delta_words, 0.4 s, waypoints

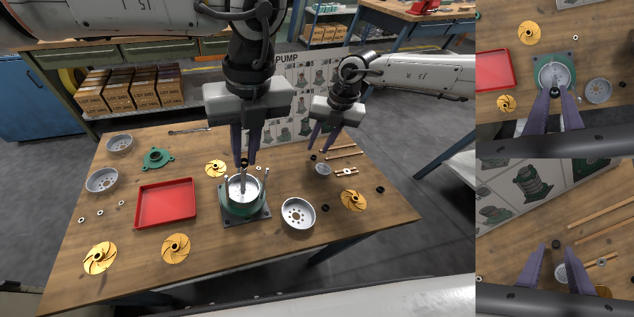R 265 438 412, 0 100 0, 94 0 -35, 36. L 14 299 246, 0 100 0, 98 0 22, 19. Base. Head -7 50. Camera 495, 0 77 64, 100 0 0

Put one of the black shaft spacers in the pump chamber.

L left 1 down 12 close 1 B500500500
